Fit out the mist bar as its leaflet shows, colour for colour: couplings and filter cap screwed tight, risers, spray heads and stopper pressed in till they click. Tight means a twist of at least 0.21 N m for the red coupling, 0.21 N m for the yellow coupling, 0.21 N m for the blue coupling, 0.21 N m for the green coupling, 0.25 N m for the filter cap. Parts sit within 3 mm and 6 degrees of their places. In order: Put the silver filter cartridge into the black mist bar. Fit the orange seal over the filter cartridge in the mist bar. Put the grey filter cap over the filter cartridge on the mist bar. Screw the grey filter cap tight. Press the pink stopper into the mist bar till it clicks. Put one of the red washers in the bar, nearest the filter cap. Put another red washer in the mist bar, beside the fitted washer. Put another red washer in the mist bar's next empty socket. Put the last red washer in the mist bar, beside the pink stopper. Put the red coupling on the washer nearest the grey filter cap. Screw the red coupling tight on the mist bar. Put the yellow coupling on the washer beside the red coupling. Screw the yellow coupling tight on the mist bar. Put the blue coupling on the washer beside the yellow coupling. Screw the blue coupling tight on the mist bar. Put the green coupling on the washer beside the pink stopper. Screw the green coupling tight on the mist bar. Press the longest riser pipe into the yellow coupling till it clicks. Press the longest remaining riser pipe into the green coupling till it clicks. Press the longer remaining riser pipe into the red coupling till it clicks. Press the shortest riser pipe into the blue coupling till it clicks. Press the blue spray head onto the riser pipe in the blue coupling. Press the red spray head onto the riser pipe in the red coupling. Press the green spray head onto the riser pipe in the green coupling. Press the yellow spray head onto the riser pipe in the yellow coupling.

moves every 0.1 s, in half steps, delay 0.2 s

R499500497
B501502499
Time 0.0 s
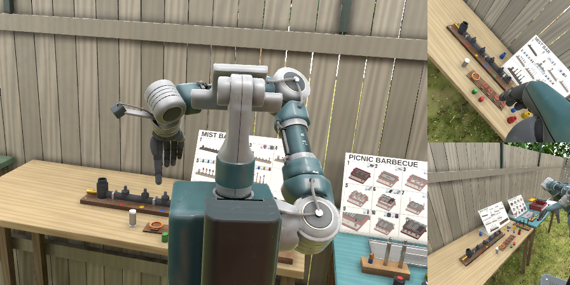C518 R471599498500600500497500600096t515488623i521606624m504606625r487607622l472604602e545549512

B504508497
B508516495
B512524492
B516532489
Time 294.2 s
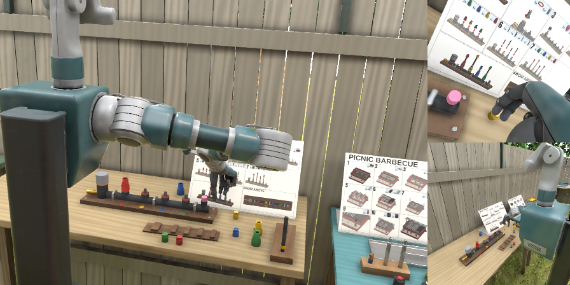C518 R514657594500600500547500588042t515518624i524576625m506575625r490540566l479539560e537582501

R584506466500490500500
R577514467501490498500
R568524472501492498500
R551536479500494500500
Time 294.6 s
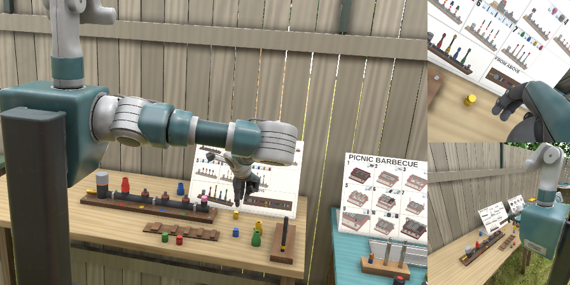C518 R533658588499600500540500592042t515518624i524576625m506575625r490540566l479539560e537575491

R534546486
R518554491
R510556494
R504552496
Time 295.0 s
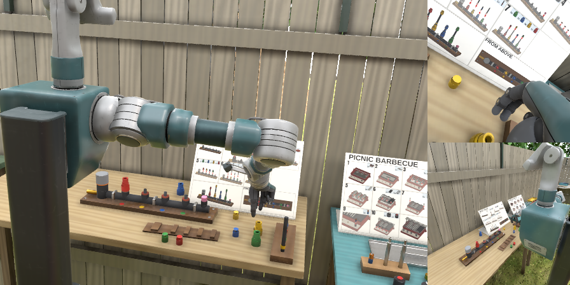C518 R544666583499600500535500594042t515518624i524576625m506575625r490540566l479539560e537575489

R501544498
R501536498
R499528497
R499520497
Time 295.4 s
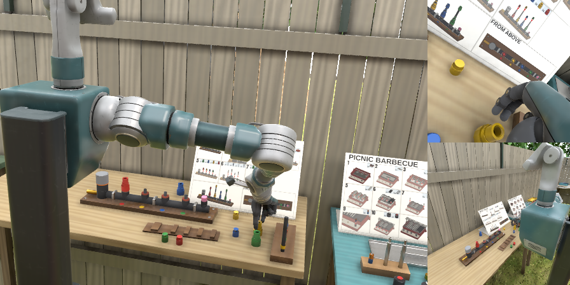C518 R546677583499600500535500594042t515518624i524576625m506575625r490540566l479539560e537579493

R498512499
hold
hold
hold
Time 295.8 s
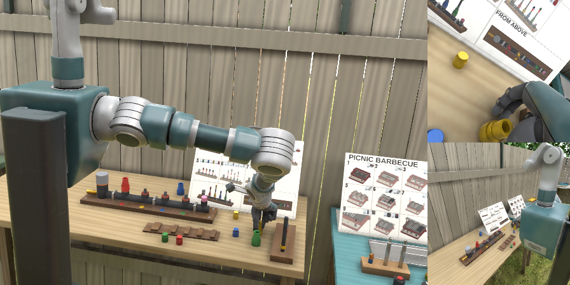C518 R547682583499600500535500594042t515518624i524576625m506575625r490540566l479539560e537582494

Rt500505500i500496500m500495500
hold
Rt500505500i500496500m500495500
Rt500504500i500496500m500495500
Ri500496500m500495500
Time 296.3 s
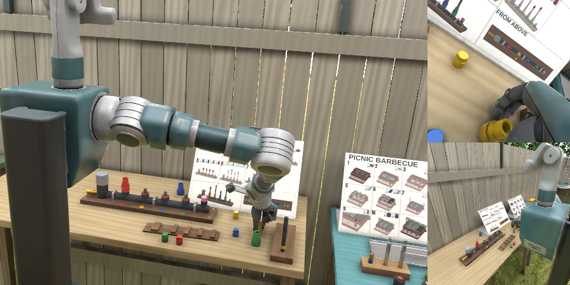C518 R547682583500600500535500593035t515522624i524572625m506571625r490540566l479539560e537582494

Rt500503500i500496500m500495500
Rt500503500i500496500m500495500
Rt500499500i500496500m500500499
R496500498i500496500m500501499
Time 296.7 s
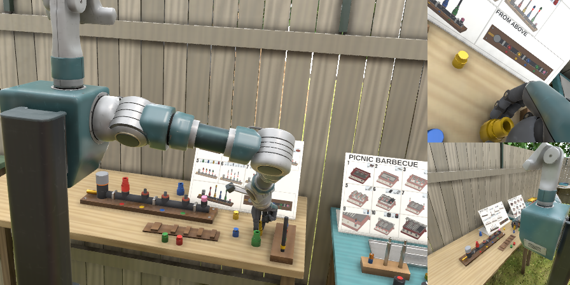C518 R547682583500600500535500593028t516524624i524568625m506567626r490540566l479539560e537582494

Rt500502500i499500500m500498499
Rt500509498i499499499m500495499r500500499l500500499
Rt501511498m500494499r500500497l500500497
Rt500508498m500496499
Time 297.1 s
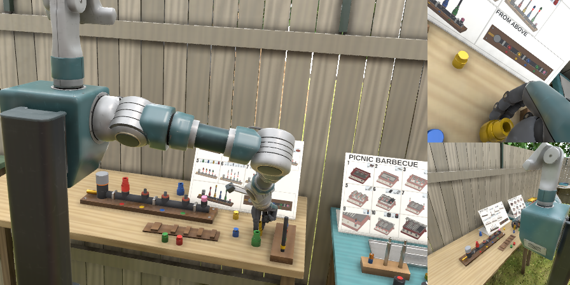C518 R547682583500600500535500593027t515523624i524566625m506566625r490540566l479539560e537582495

R496494498t500509498i500496499m500495498r500500497
R496486498t500510498m500494498r500500497l501500498
R496470498l501500498
R495456497r500500497l500500498
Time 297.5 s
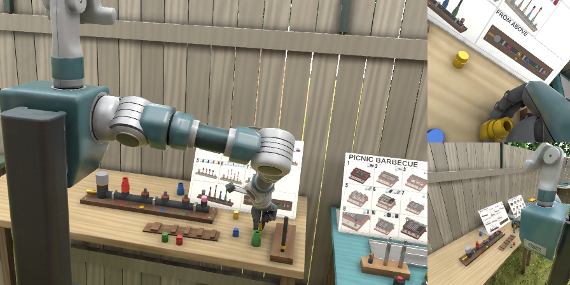C518 R547681583500600500535500593025t516525624i524566625m507565625r490540563l479540557e537582494

R494442499t500510498r500500497l500500498
R494428499t500511498i499496499m499493498l500500498
R488426501500498500500r500501497l500501498
R480432504500494500500l500501498
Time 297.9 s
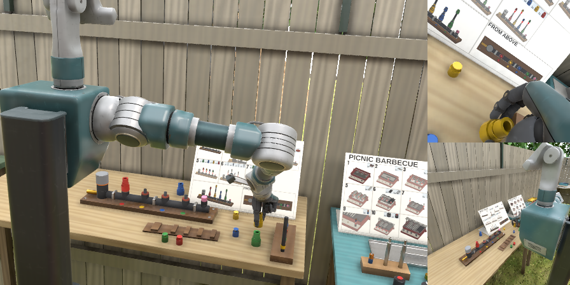C518 R547672583500600500536500593025t516526624i524566625m507565625r490540559l479540554e537578491

R470448510500484500500i499495499
R461464514500472500500t500512497r500501499l500501499
R453480517500464500500l500501499
R448490519500462500500r500501499
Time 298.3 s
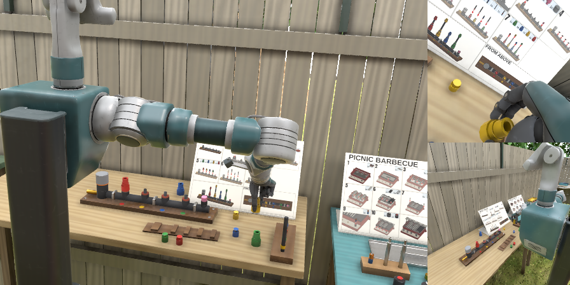C518 R543659584500600500528500596025t516526624i523566625m506565625r490541557l479541552e537572487

R446496518500462500500
R446498518500460500500t500513497m500492497r499501499
R444498517500460500500
R444496519502462501500i500494499
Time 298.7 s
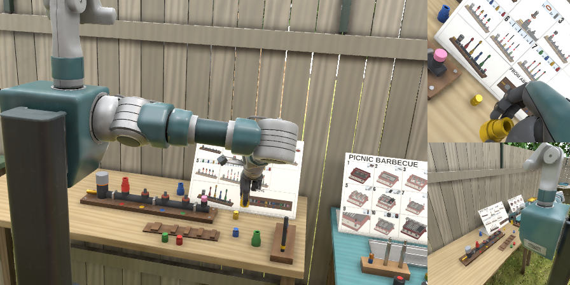C518 R533657588500600500501500600025t516526624i523566625m506565625r490542556l478542551e537574489

R444496519502462501500r500501500
R444498519500462500500
R445496520500460500500e502514532
R446496518500460500500
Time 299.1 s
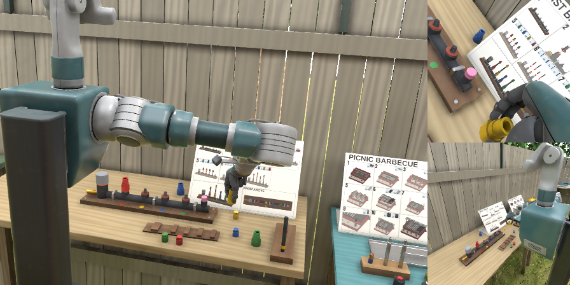C518 R522657592500600500474500596024t515526624i524566625m506565625r490543556l478542551e538577493

R446496518500462500500
R444498517500462500500
R445496520500462500500
R445496520500462500500
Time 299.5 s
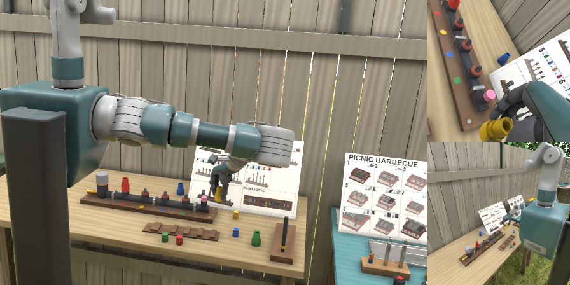C518 R511657596500600500448500585024t515526624i524566625m506565625r490543556l478542551e538580500

R445496520500462500500
R444496519500462500500
R444496519500462500500e492518552
R445498520500462500500e489516553
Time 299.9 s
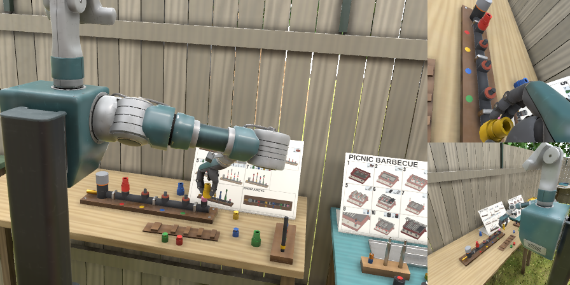C518 R500656600500600500426500568024t515526624i524566625m506565625r490543556l478542551e537585508

R445496520500462500500
R444498519500462500500
R444498519500460500500
R445496520500462500500
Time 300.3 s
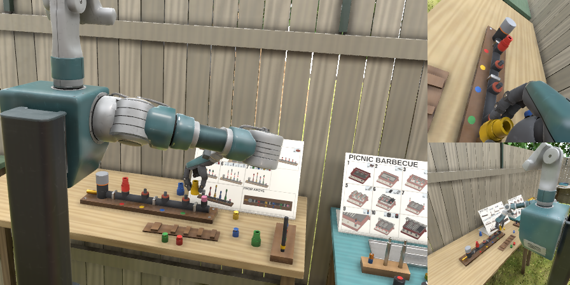C518 R489656605500600500411500545024t515526624i524566625m506565625r490543556l478542551e534589519

R448496519500462500500
R446498518500462500500
R446498518500462500500
R446496518501462498500e469506563
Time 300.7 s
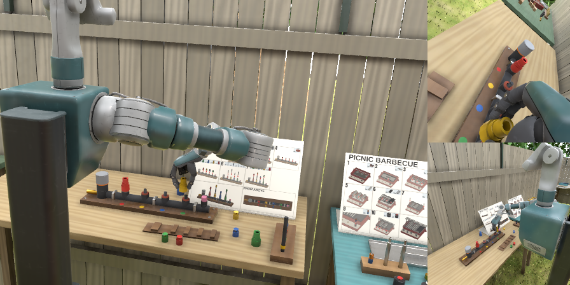C518 R478655609499600500402500518024t515526624i524566625m506565625r490543556l478542551e530593531

R446496518501462498500
R445496520500462500500
R444496519500462500500
R445496520500462500500
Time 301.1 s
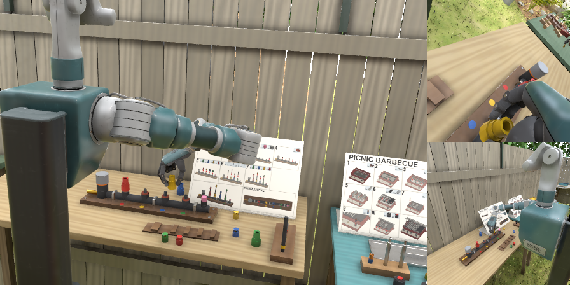C518 R468655613500600500400500491024t515526624i524566625m506565625r490543556l478542551e523595543

R446496518500462500500
R446498518500462500500
R449498517501464498500
R454498515501468498500e452494547
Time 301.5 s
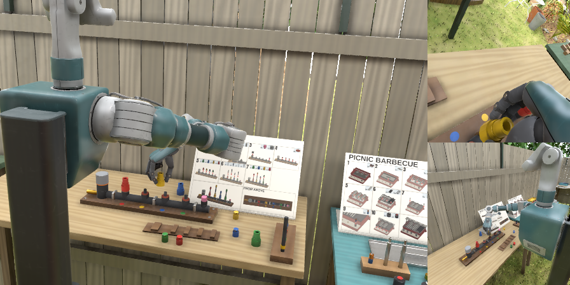C518 R457655617499600500407499464024t515526624i524566625m506565625r490543556l478542551e513596556

R461504512500474500500e456496538
R468514511500482500500e458502530
R472522511500488500500
R477524511501492498500
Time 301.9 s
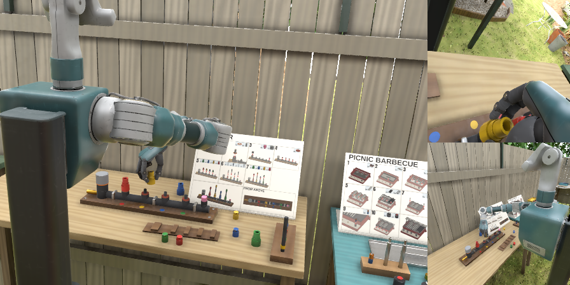C518 R448655621500600500417500445024t515526624i524566625m506565625r490543556l478542551e503596565

R482522509501494498500
R487516504
R491510500502498501500
hold
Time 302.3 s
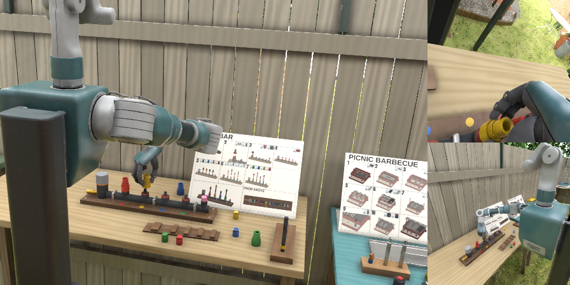C518 R444660623500600500420500440024t515526624i524566625m506565625r490543556l478542551e496598569

hold
R498498499
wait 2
R496502498499500502500
R496504500
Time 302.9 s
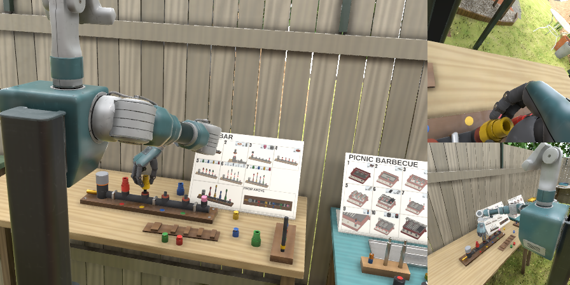C518 R443661623500600501420500440024t515526624i524566625m506565625r490543556l478542551e495598570

R497508501499500502500
R497508501
R498510499
R496508498
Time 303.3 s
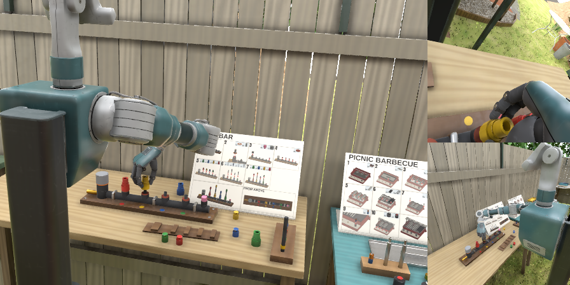C518 R443662624498600500420499440024t515526624i524566625m506565625r490543556l478542551e495599570

R499510497500500500500m500491496
R498508499
R498506499
R498504499
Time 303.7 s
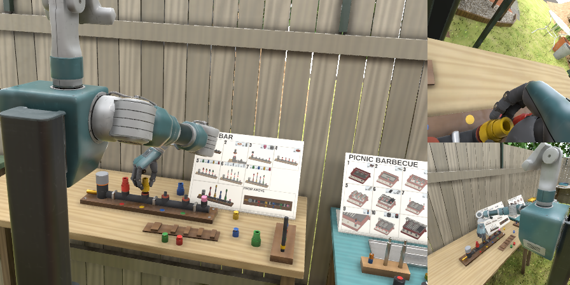C518 R443664624498600500420498440024t515526624i524566625m506565625r490543556l478542551e494600570

hold
hold
R498500499500506500500t501519494i498491497m499488495
R498500499500512500500t501521494
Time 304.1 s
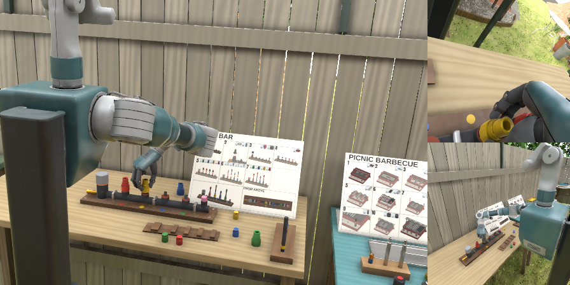C518 R443665624498600500420498440024t515526624i524566625m506565625r490543556l478542551e493601570

R498500499500520500500i498490497m499487494
R498500499500526500500
R498500499502532501500
R498500499502536501500e531502478
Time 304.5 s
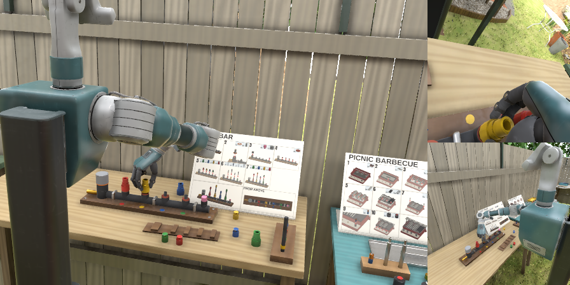C518 R443665624498600500416498446023t515527624i524566625m506565625r490543556l478542551e495601569

R498500499500540500500
R498500499500540500500
R498500499500540500500
R498500499500538500500
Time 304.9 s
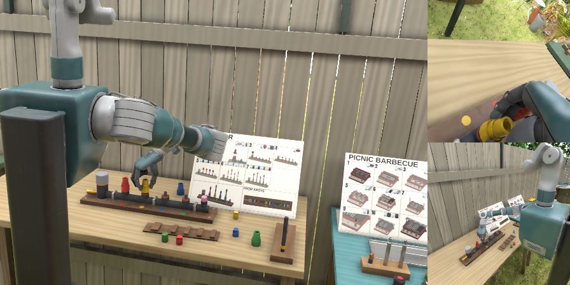C518 R443665624498600500405498469023t515527624i524566625m506564625r490543556l478542551e502602564

R498500499500538500500
R498500499502540501500
R498500499502540501500e528496476
R496500498500540500500
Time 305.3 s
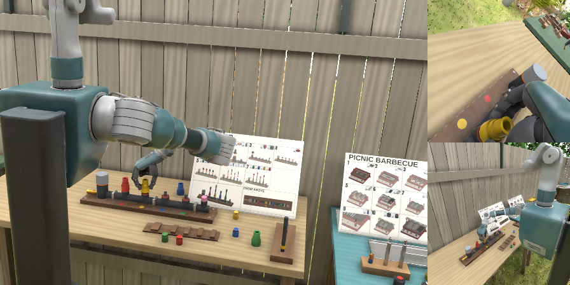C518 R443665624498600501400498496023t515527624i524566625m506564625r490543556l478542551e507603559

R496500498500538500500
R496500498500538500500
R496500498500538500500
R498500499500540500500
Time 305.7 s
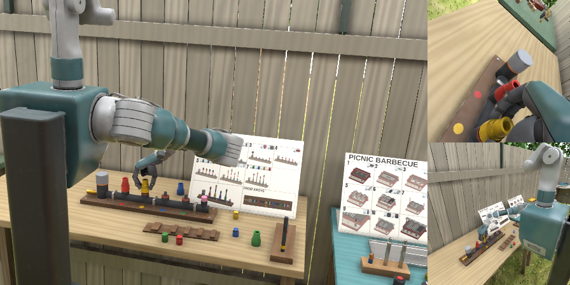C518 R443665624499600501403498525023t515526624i524565625m506564624r490543556l478542551e512602554

R496500498502540501500
R497500496502540501500
R497500496500538500500
R496500498500538500500
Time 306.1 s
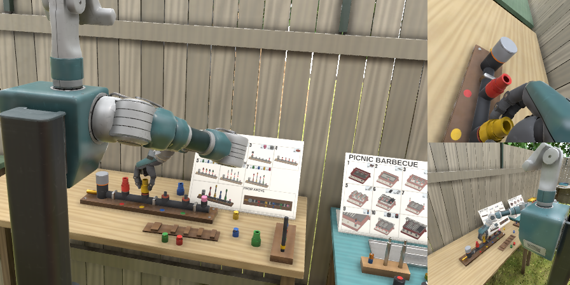C518 R443665624499600502414498550023t515526624i524565625m506564624r490543556l478542551e516601551

R496500498500540500500
R496500498500540500500
R496500498500540500500e496512494
R496500498500540500500
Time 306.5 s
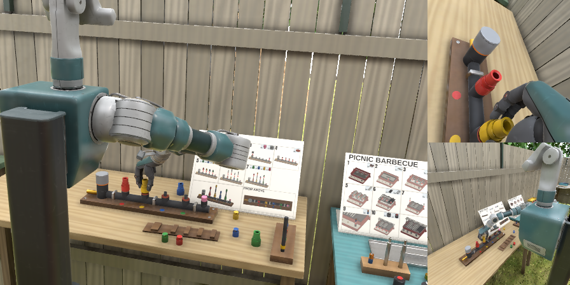C518 R443665624499600502431498572023t515526624i523565625m506564624r490543556l478542551e517602548

R496500498500540500500
R496500498500538500500
R496500498501538498500
R496500498501540498500
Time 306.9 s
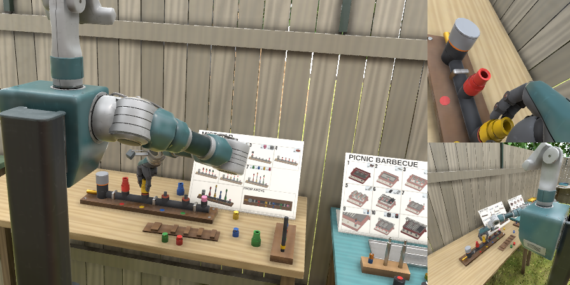C518 R443665624500600502454498589023t514526624i523565625m506564624r490543556l478542551e516605547

R496500498500540500500
R496500498500540500500
R496500498500538500500
R496500498500538500500e479518512
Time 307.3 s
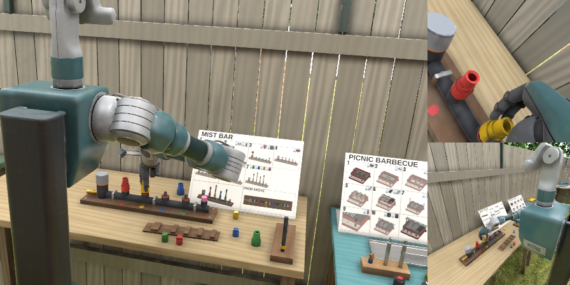C518 R443665624500600502480498598023t514526624i523565625m506564624r490543556l478542551e513611547

R496500498500538500500t503521493m500488495e477516515
R496500498499540497500
R496500498499540497500
R496500498500540500500
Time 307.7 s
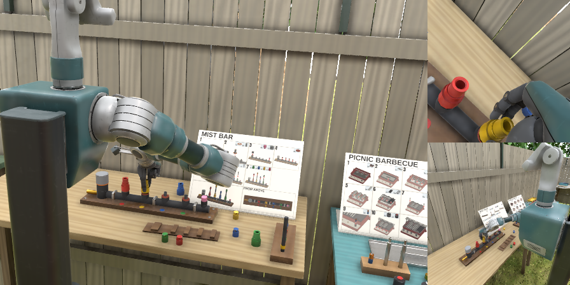C518 R443665624500600502508498600023t514526624i523565625m506564624r490543556l478542551e508615548

R496500498500538500500
R496500498498538499500
R496500500498538499500
R496500500498540499500e466510519
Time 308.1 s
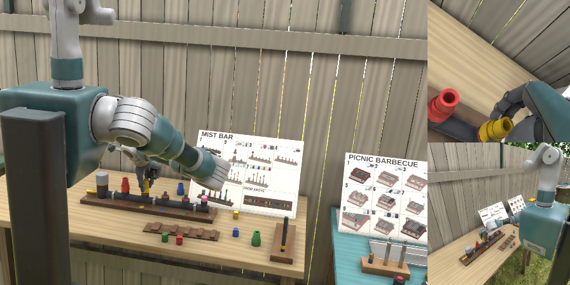C518 R443665624501600502536498593023t514526624i523565625m506564624r490543556l478542551e502619551

R496498498500540500500
R496500500501538498500
R496500500498538499500
R496498500498538499500
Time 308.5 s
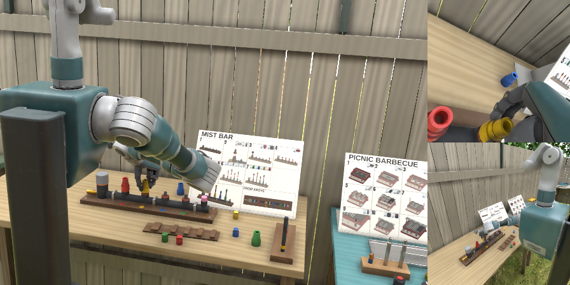C518 R443665624501600501561498579023t514526624i523565625m506564624r490543556l478542551e495622554

R496498500498540499500t504521494
R496498500500538500500
R496498500500534500500
R496498500500530500500e478496518
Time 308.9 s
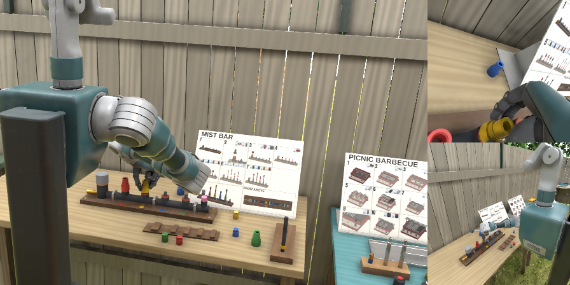C518 R443665624502600500580498560023t514526624i523565625m506564624r490543556l478542551e487625557

R493498501500522500500e495472529
R496498500498516499500e509456536
Re510464525
hold
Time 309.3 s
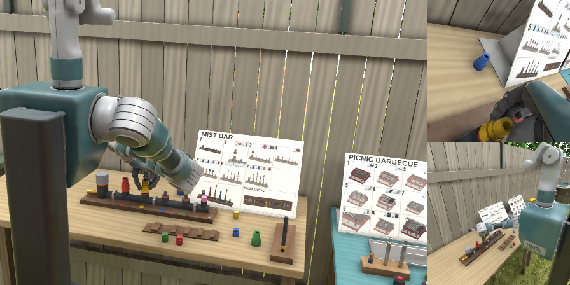C518 R443665624502600500591498541023t514526624i523565625m506564624r490543556l478542551e482624560

hold
hold
Rt502511498i499495499m500494498
Rt499500500i500499500m500499500
Rt500499500i500501500m500501500
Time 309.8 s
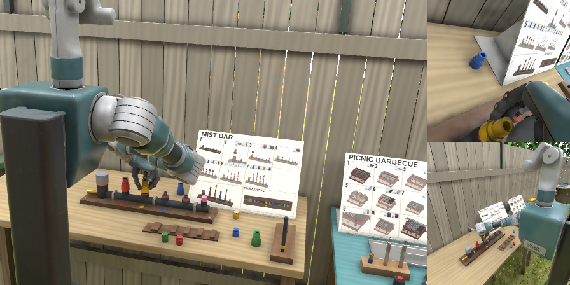C518 R443665624502600500593498537025t514525624i523566625m506565625r490543556l478542551e484620563

Rt500499500i500502500m500502500
Rt500498500i500502500m500502500
R498500499500500500500t500497500i500503500m500502500
R498500499t501496500i500503500m500503500
Rt501498500m500503499
Rm500503500r500499502l500499501
Ri500501500m500502500r500497503l501498503
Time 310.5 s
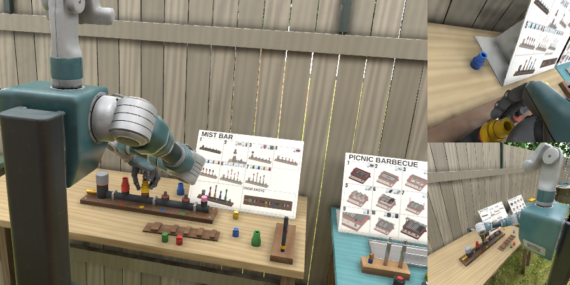C518 R443665624502600500593498537032t514522624i524569625m506568625r490543556l478542551e484620563

Ri500501500m500502501r500498506l501498506
Ri500501500r500500505l500500504
Ri500501500r500500503l500500503
Rr500500502l500500502
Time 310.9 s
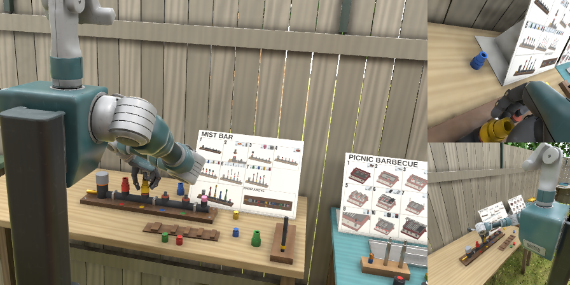C518 R443665624502600500593498537035t515521624i524571625m506571625r490541559l479540554e484620563

Rr500500502
R497500496499492502500r500500502l500500502
R499500493501480503500r500500502
R501500494501460503500
